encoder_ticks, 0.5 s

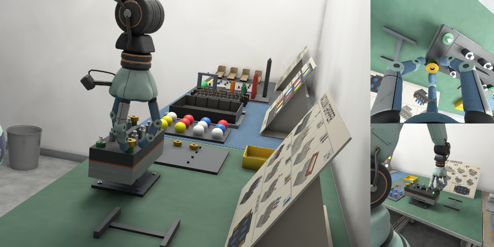R joints 18 21 114 4 39 -97, 404 -135 132, -1 0 -100, 23 97 0, 34, tips 0 -25 146, 22 12 147, -22 13 146. Torso joints 275. Base. Camera 529 -1017 401, -2 97 -24, 99 4 10
2253,2282,3344,2092,2487,940,34,0,-25,146,22,12,147,-22,13,146,275,0,0,2048

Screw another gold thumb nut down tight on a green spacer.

2253,2282,3345,2092,2485,203,24,0,-20,146,17,10,147,-18,11,146,275,0,0,2048
